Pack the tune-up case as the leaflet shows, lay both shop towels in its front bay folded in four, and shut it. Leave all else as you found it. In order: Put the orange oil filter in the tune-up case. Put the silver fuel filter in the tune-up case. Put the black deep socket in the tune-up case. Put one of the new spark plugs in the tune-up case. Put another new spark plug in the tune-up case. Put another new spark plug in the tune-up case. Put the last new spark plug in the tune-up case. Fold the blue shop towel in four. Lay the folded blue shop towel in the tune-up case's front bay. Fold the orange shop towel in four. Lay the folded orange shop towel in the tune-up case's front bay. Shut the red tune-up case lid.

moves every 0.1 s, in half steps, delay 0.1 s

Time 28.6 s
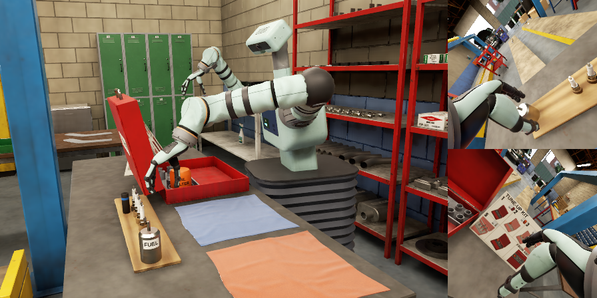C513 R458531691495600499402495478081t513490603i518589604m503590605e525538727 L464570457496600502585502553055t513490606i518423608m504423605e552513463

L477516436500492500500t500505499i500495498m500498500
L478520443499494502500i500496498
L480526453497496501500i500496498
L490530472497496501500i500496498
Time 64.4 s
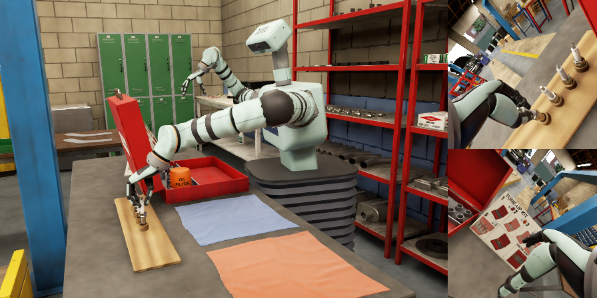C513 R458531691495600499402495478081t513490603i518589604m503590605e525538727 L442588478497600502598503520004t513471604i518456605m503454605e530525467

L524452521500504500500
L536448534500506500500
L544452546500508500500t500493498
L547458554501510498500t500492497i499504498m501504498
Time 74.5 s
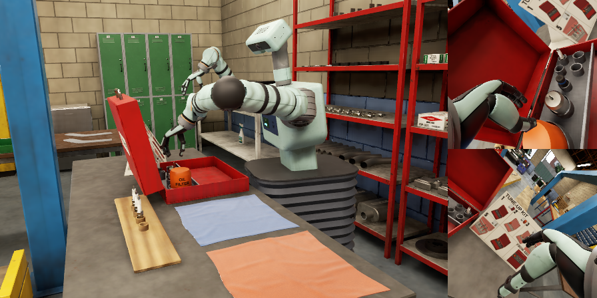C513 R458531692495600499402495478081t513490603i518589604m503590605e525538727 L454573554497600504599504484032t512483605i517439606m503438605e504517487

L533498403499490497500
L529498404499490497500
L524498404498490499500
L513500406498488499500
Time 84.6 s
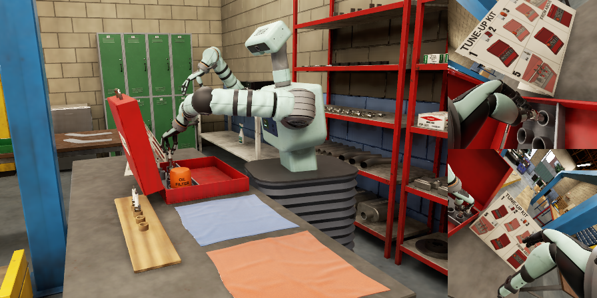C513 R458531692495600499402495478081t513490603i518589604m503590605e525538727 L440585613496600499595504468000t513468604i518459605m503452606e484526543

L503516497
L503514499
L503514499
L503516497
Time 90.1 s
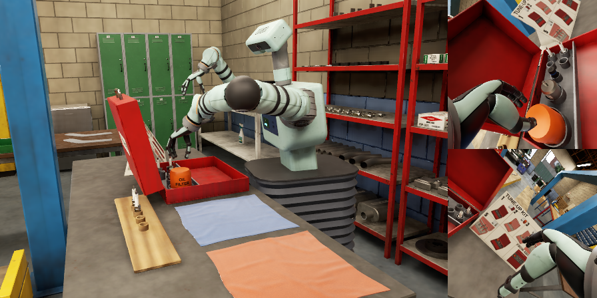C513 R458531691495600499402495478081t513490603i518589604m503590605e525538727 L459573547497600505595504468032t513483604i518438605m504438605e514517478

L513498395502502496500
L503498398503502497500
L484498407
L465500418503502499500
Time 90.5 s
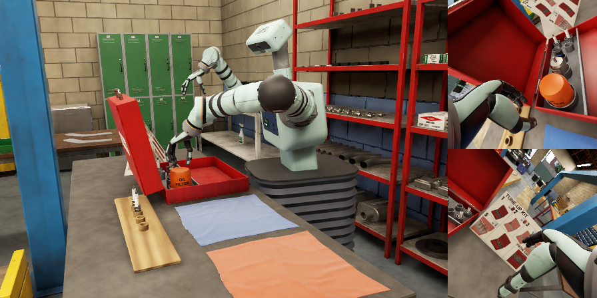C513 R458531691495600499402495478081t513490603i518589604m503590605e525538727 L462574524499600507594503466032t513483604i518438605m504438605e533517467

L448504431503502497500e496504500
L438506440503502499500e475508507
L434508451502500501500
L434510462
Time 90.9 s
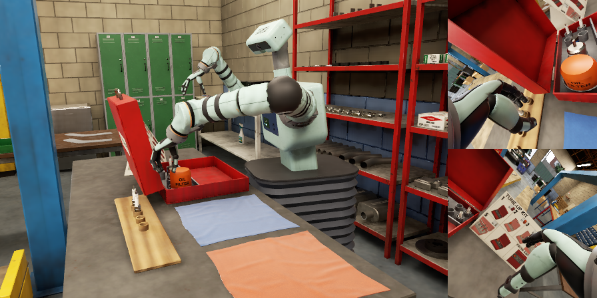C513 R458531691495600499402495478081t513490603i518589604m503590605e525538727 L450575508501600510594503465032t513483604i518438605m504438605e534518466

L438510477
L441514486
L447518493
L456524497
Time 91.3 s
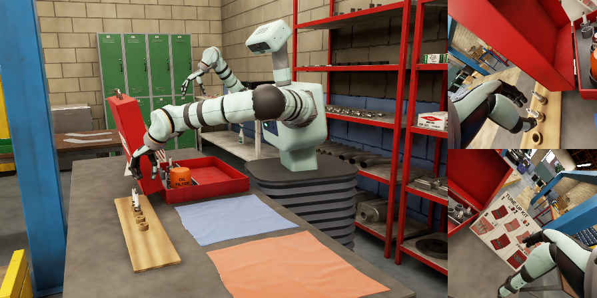C513 R458531691495600499402495478081t513490603i518589604m503590605e525538727 L436578502501599511594503465032t513483604i518438605m504438605e524523470

L474528500
L493528501
L502528501
L504528500
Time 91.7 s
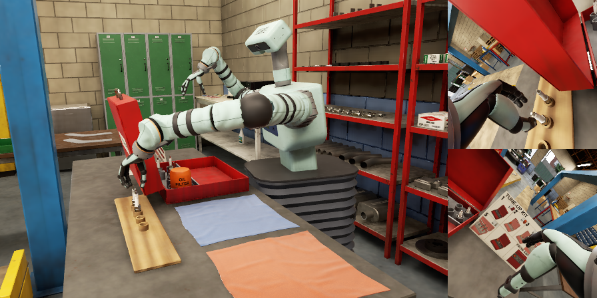C513 R458531691495600499402495478081t513490603i518589604m503590605e525538727 L429584502501599510594503465032t513483604i518438605m504438605e518528473

L502526501
L502526501
L502522501
L503516499
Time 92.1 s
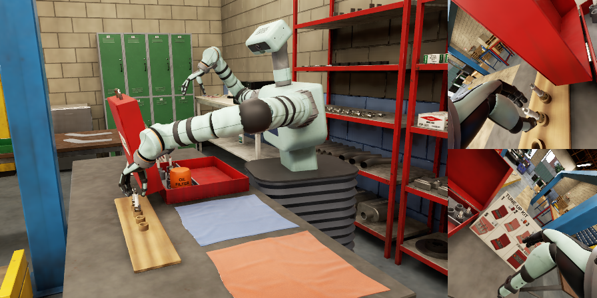C513 R458531691495600499402495478081t513490603i518589604m503590605e525538727 L429591502501599510594503465032t513483604i518438605m504438605e517531473

L503510499
hold
hold
hold
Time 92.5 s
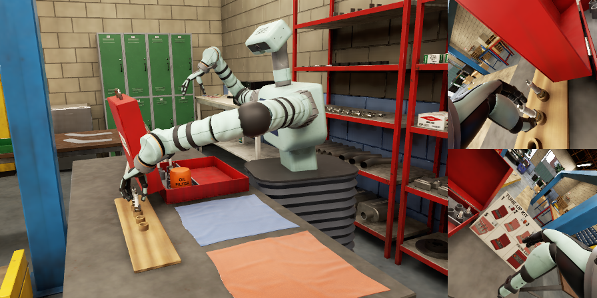C513 R458531691495600499402495478081t513490603i518589604m503590605e525538727 L429594502500599510594503465032t513483604i518438605m504438605e517533473

hold
Lt500497500i500503500m500503500
Lt500495500i500505500m500505500
Li500505500m500505500
Lt500496500i500505500m500505500
Lt500497500i500505500m500505500
Lt500497500i500505500m500505500
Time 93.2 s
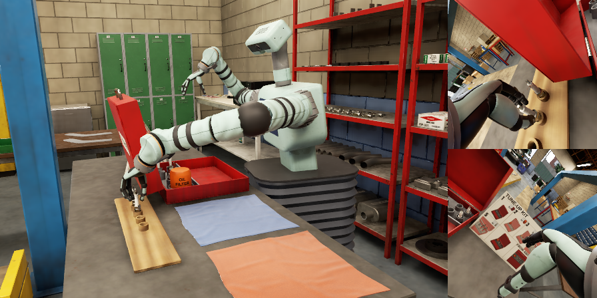C513 R458531691495600499402495478081t513490603i518589604m503590605e525538727 L429594502500599510594503465021t513478604i518444605m504444605e517533473

Lt500497500i500506500m500505500
Lt500496500i500506500m500505500
Lt500496500i500506500m500505500
Lt500496500i500506500m500505500
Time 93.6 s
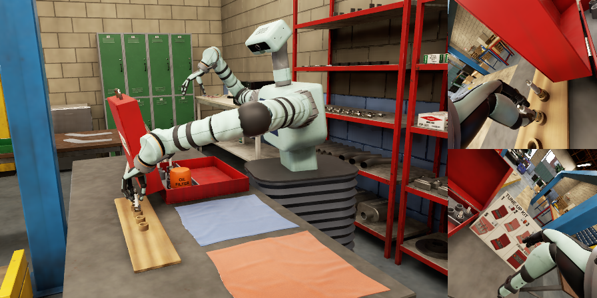C513 R458531691495600499402495478081t513490603i518589604m503590605e525538727 L429594502500599510594503465011t513474604i518451606m504450605e517533473

Lt500496500i500506500m500505500
Lt500501500i500501499m500505500
Lt500497499i499504498m500501499
Lt500492497i499506497m500501498
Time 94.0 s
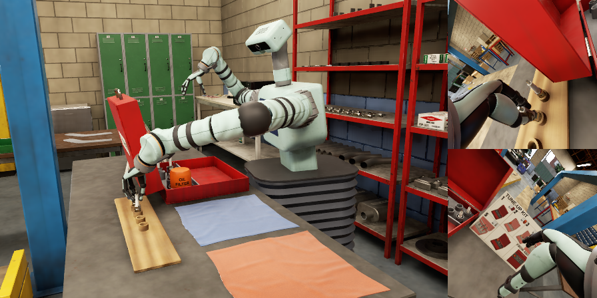C513 R458531691495600499402495478081t513490603i518589604m503590605e525538727 L429594502500599510594503465006t513474605i518455606m504455606e517533473

Lt501487496i499508497m500501498
Lt501490497i499506498
hold
Lm500504499
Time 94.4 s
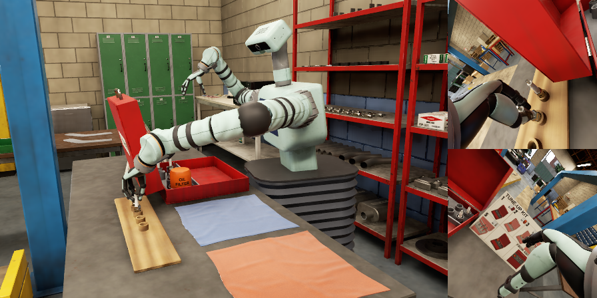C513 R458531691495600499402495478081t513490603i518589604m503590605e525538727 L429594502500599510594503465004t513471604i518456605m503454605e517533473

Li500506498
hold
Lt501491497
L503494499t501490497i499507498m501504498
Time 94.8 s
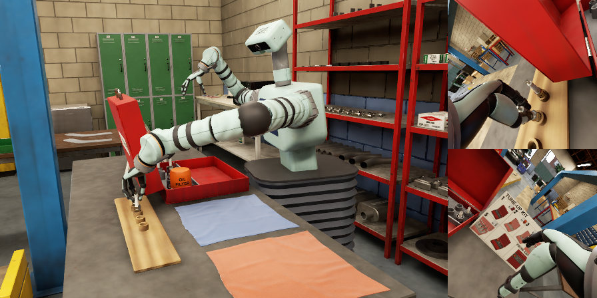C513 R458531691495600499402495478081t513490603i518589604m503590605e525538727 L429594502500599510594503465003t513471604i518456605m503454605e517533473

L503486499e497490503
L502478501
L504472502
L504468500t501489497
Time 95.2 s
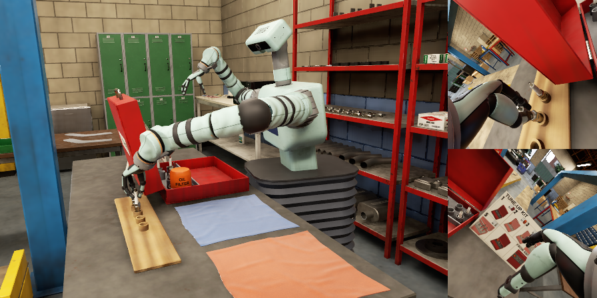C513 R458531691495600499402495478081t513490603i518589604m503590605e525538727 L429591502500599510594503465003t513471604i518457606m504454605e517531473

L509462499
L517458501i499507497
L532452502m500505497
L545448506t502489496
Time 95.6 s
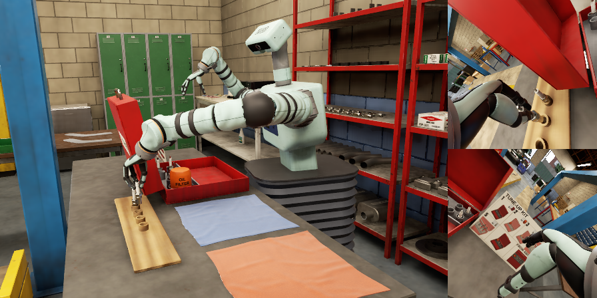C513 R458531691495600499402495478081t513490603i518589604m503590605e525538727 L431583502500600510594503465003t513471604i518457606m504454605e520527472

L556450512t502488496
L562456517501502498500
L564460533
L563464548501500498500
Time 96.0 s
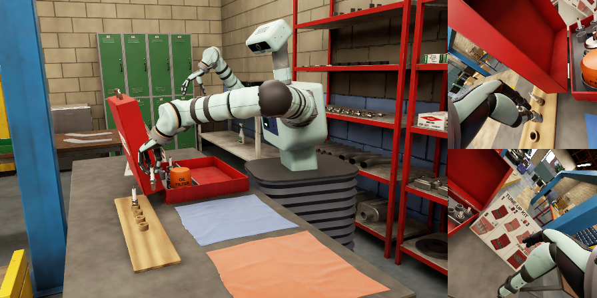C513 R458531691495600499402495478081t513490603i518589604m503590605e525538727 L444573505500600510594504465003t513471604i518457606m503454605e529520468

L559468561501498498500
L555472572501496498500
L544476581e487478510
L534480585501498498500e469480517
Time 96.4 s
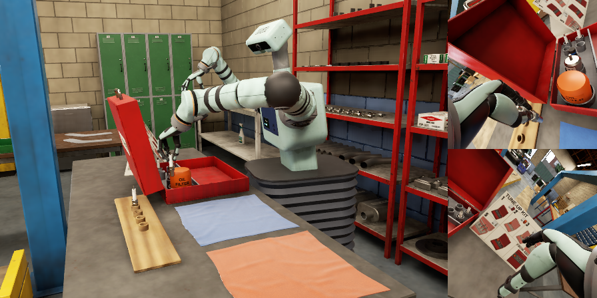C513 R458531691495600499402495478081t513490603i518589604m503590605e525538727 L456567519500600510594503467002t513470604i518457606m503454605e534515467

L514486588500498500500e448488526
L491492589500498500500e428494537
L478494590e419496549
L472494588
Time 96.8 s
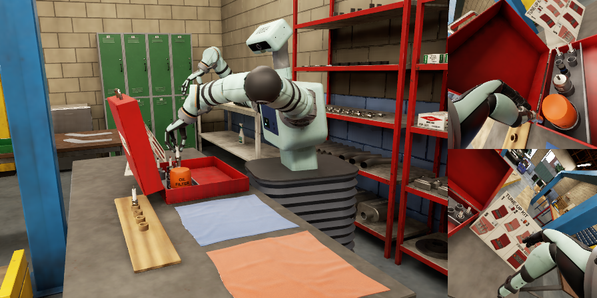C513 R458531691495600499402495478081t513490603i518589604m503590605e525538727 L457564539500600509595503469002t513470604i518457605m503454605e523512473

L470496587499498502500
L470494587
L471496585
L466498583501498503500
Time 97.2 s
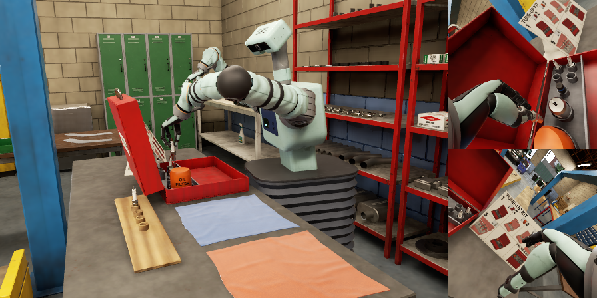C513 R458531691495600499402495478081t513490603i518589604m503590605e525538727 L450564559500600509595502469002t513470604i518457605m503454605e506511487

L458502580
L456504575
L457506569501498503500
L461508562
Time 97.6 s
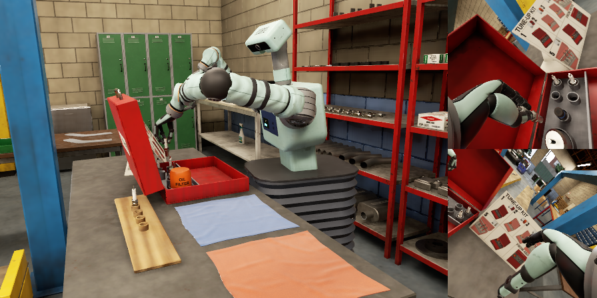C513 R458531692495600499402495478081t513490603i518589604m503590605e525538727 L441565577500600509596502471002t513470604i518457605m503454605e494512504

L470514552
L475518546
L477524540
L482530534
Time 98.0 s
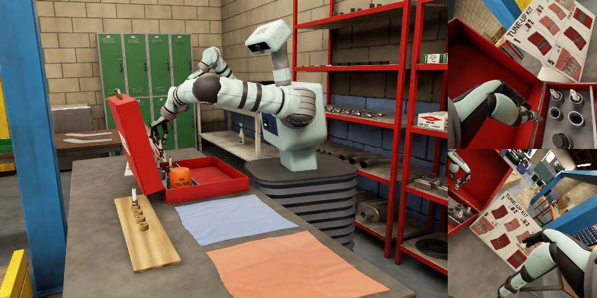C513 R458531692495600499402495478081t513490603i518589604m503590605e525538727 L434569590500600508596503471002t513470604i518457605m503454605e488515518

L489530521
L494530508
L500530500500500500500e496516509
L503528499t500489496
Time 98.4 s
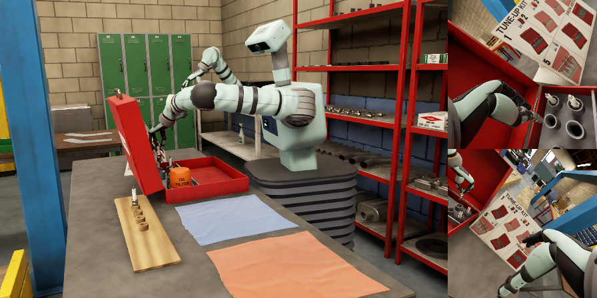C513 R458531692495600499402495478081t513490603i518589604m503590605e525538727 L431577594500600509596503471002t513470604i518457605m503454605e486521524

L501524498
L501520498
L503510499
hold
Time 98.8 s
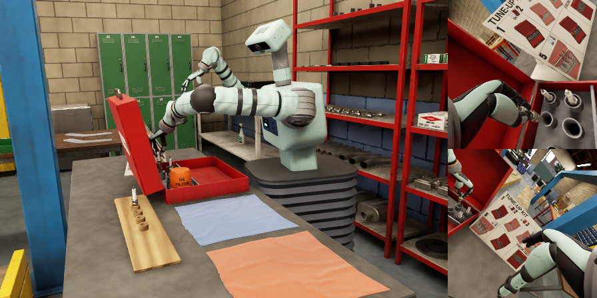C513 R458531692495600499402495478081t513490603i518589604m503590605e525538727 L431583594500600508596503471002t513470604i518457605m503454605e485524525

hold
hold
L504498502501500503500
L507502505
L508504506
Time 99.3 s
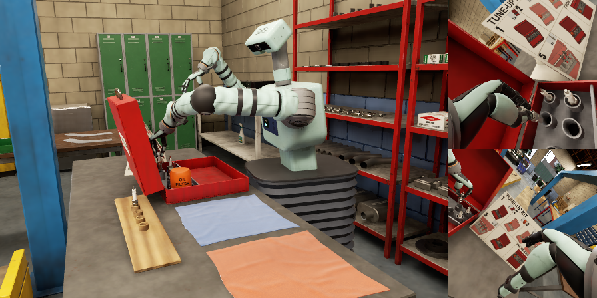C513 R458531692495600499402495478081t513490603i518589604m503590605e525538727 L431583595499600509596503471002t513470604i518457605m503454605e485524525

L508504506
L505508504501500503500
L502510501
L503512499
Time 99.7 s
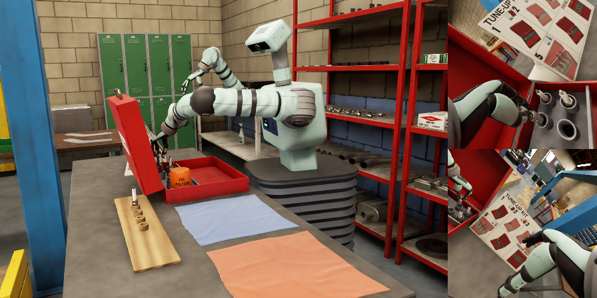C513 R458531692495600499402495478081t513490603i518589604m503590605e525538727 L432585596498600509596505471002t513470604i518457605m503454605e485526526

L503514497
L503514497
L503514499
L503514499
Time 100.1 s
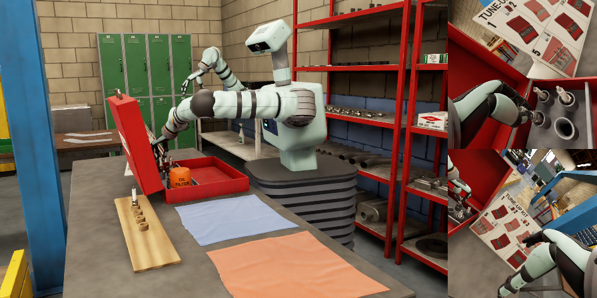C513 R458531692495600499402495478081t513490603i518589604m503590605e525538727 L432589596498600509596505471002t513470604i518457605m503454605e485528526

L503514499
L503512499
L503510497
L503506497
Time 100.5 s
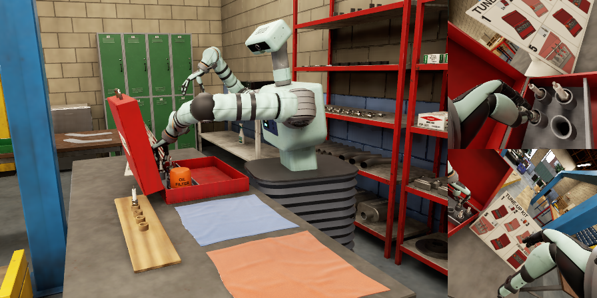C513 R458531692495600499402495478081t513490603i518589604m503590605e525538727 L432592596498600509596505471002t513470604i518457605m503454605e485531526

hold
hold
hold
Lt500494499i500503499m500503499
Lt501500500i500501500m500501500
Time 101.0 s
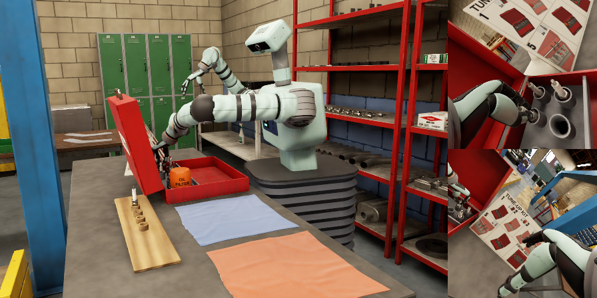C513 R458531692495600499402495478081t513490603i518589604m503590605e525538727 L432594596498600509596505471002t513470604i518457605m503454605e485531526

Lt500501500i500499500m500499500
Lt500501500i500498500m500498500
Lt500502499i500496500m500497499
Lt500502500i500497500m500497500
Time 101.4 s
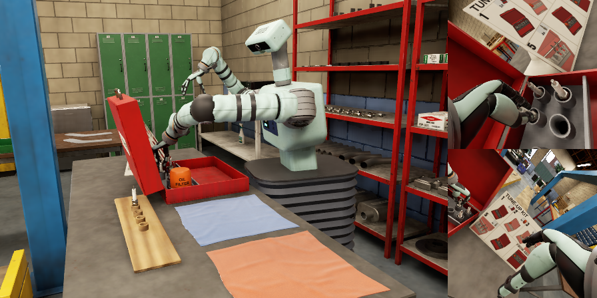C513 R458531692495600499402495478081t513490603i518589604m503590605e525538727 L432594596498600509596505471006t513472604i518455606m503451606e485531526

Lt500508500i500488500m500491500
Lt500512500i500486500m500488500
Lt500509500i500487500
Lt500504500
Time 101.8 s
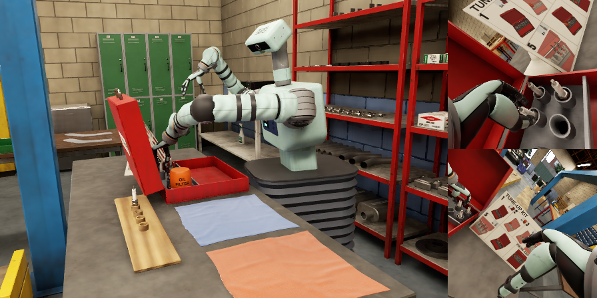C513 R458531692495600499402495478081t513490603i518589604m503590605e525538727 L432594596498600509596505471026t513481604i518443606m503442605e485531526

Lm501498500
hold
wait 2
L503492499
L503486499
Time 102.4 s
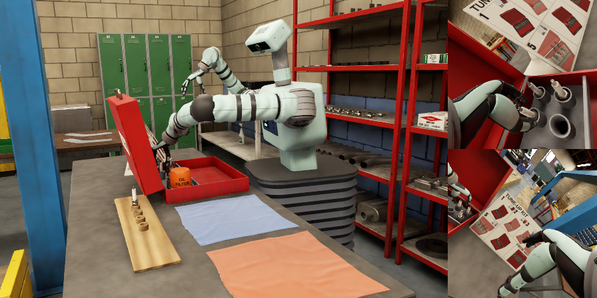C513 R458531692495600499402495478081t513490603i518589604m503590605e525538727 L432594596498600509596505471032t513483604i518439606m504438605e485531526

L501478498
L501468498
L503464499
L505462498
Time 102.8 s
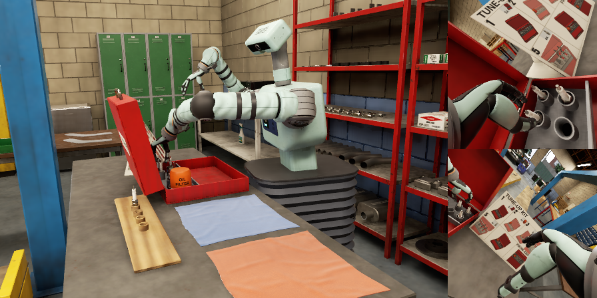C513 R458531692495600499402495478081t513490603i518589604m503590605e525538727 L432589596498600509596505471032t513483604i518439606m504438605e485529526

L503466497
L501474498
L503484499
hold
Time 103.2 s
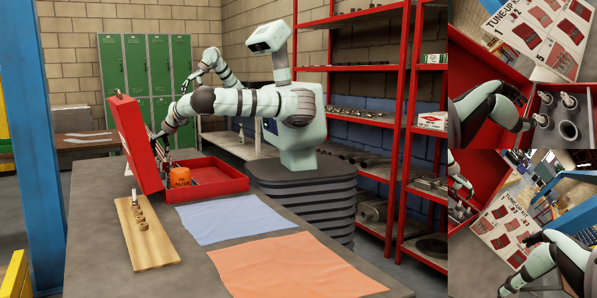C513 R458531692495600499402495478081t513490603i518589604m503590605e525538727 L432583596498600509596505471032t513483604i518439606m504438605e485525525

hold
hold
L506490492
L509482484
L515474474499500497500e507476479
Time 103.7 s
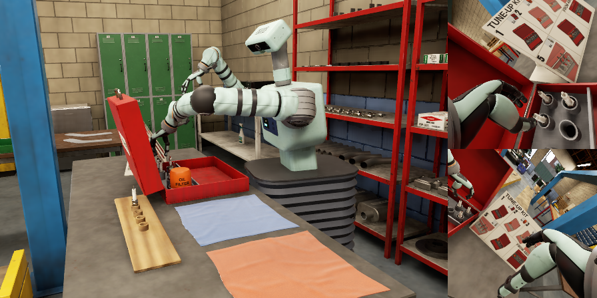C513 R458531692495600499402495478081t513490603i518589604m503590605e525538727 L432582595498600509596505471032t513483604i518439606m504438605e485524525

L520468463
L524470452
L531476441
L538482429501500498500
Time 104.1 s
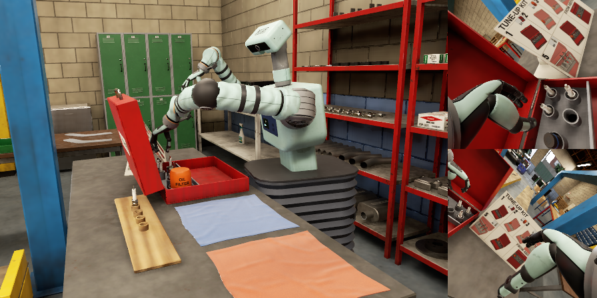C513 R458531692495600499402495478081t513490603i518589604m503590605e525538727 L436576588498600509596504471032t513483604i518439606m504438605e488519517

L544488419502500496500
L547492413503500497500
L547492411505500498500
L546496409506500496500
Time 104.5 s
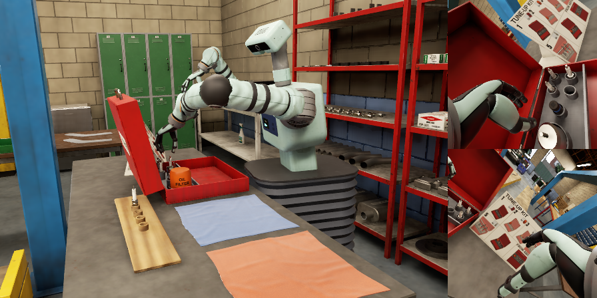C513 R458531691495600499402495478081t513490603i518589604m503590605e525538727 L445574571499599511596504471032t513483604i518439606m504438605e496516499

L545500408
L539500406503500497500
L533500405503500497500e576496436
L530500406503498497500
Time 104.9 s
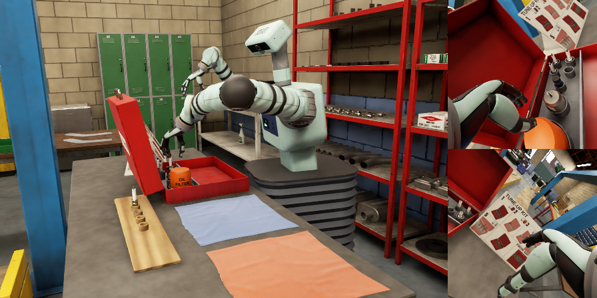C513 R458531691495600499402495478081t513490603i518589604m503590605e525538727 L454574551500599515596504471032t513483604i518439606m504438605e511517481

L527500407503498497500
L524502406503498497500
L517502407503498497500
L499502413505498498500
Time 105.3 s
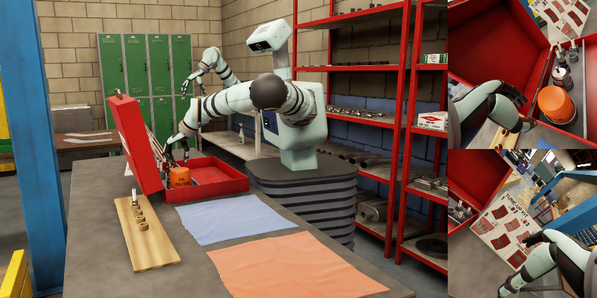C513 R458531691495600499402495478081t513490603i518589604m503590605e525538727 L459574530501598518596504473032t513483604i518439606m504438605e529516469

L477502424507498499500
L457506437508498497500
L441512450508498497500
L435512458506498500500
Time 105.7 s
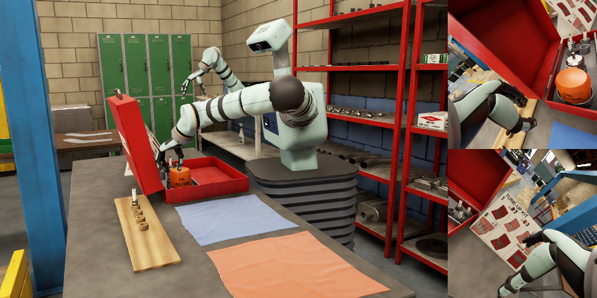C513 R458531691495600499402495478081t513490603i518589604m503590605e525538727 L455576513503597523597503474032t513483604i518439606m504438605e535518466

L437512465504498500500
L443512474
L448510485
L451508499e454512522
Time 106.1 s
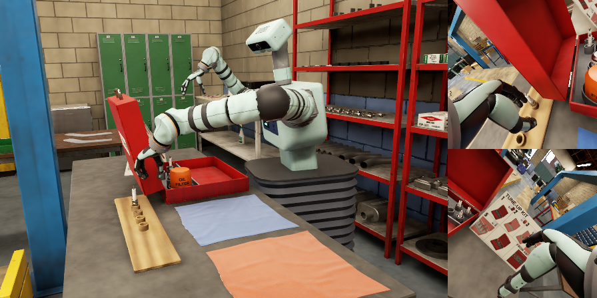C513 R458531691495600499402495478081t513490603i518589604m503590605e525538727 L440580506505596527597502475032t513483604i518439606m504438605e527523469

L454508511
L457508519
L461508525
L474510526
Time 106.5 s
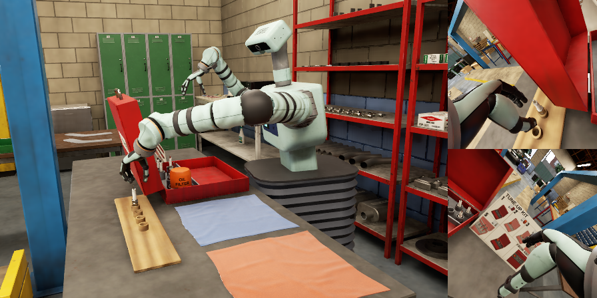C513 R458531691495600499402495478081t513490603i518589604m503590605e525538727 L429582507505596527597502475032t513483604i518439606m504438605e517526474

L488512523
L495514517
L498516514
L501520509
